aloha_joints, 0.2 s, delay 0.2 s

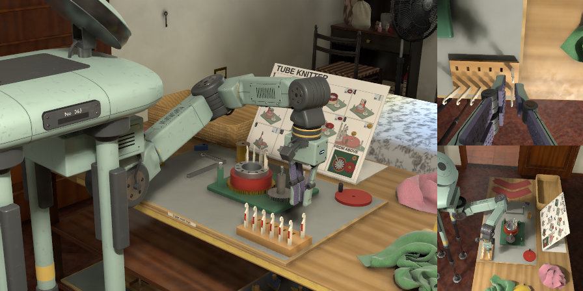R joints -8 109 69 108 65 103 72, 498 -326 133, 0 1 -100, 4 -100 -1, 13. Torso joints 581. Base. Camera -648 -1124 763, 69 64 -34, 68 -73 1
[-0.148, 1.900, 1.213, 1.891, 1.134, 1.791, 1.253, 0.11, 0.581, 0.000, 0.000, 0.000]

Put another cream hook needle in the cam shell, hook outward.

[-0.138, 1.884, 1.232, 1.906, 1.151, 1.767, 1.275, 0.11, 0.580, 0.000, 0.000, 0.000]
